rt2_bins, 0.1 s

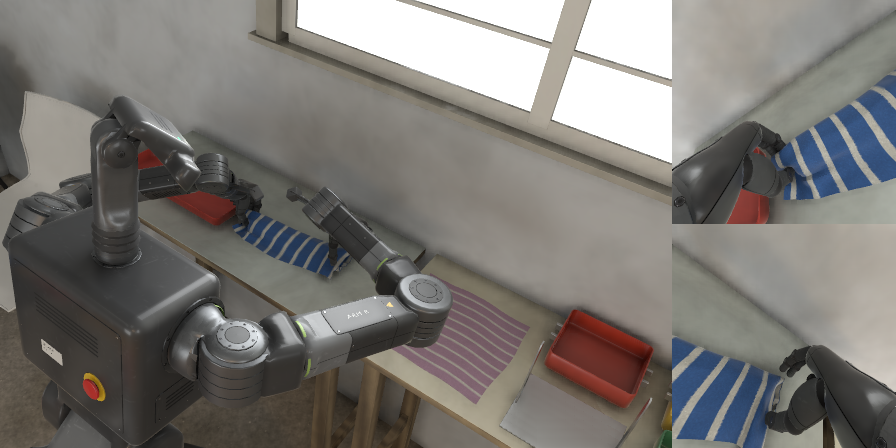R 574 -79 813, 0 0 -100, 100 -7 0, 61, tips 15 9 125, 23 85 125, 6 85 126, -10 40 66, -22 39 59. L 531 181 799, 0 0 -100, -99 -15 0, 3, tips 16 -38 123, 24 -57 125, 7 -54 124, -10 -43 56, -22 -42 51. Base. Camera -319 -608 1757, 65 41 -64, 58 -81 7

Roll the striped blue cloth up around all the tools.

0 129 128 125 128 128 128 93 128 128 128 128 128 128 128 128 128 128 128 128 128 128 128 128 128 128 128 128 128 255 128 128 128 128 128 128 128 128 128 128 128 128 128 128 128 128 128 128
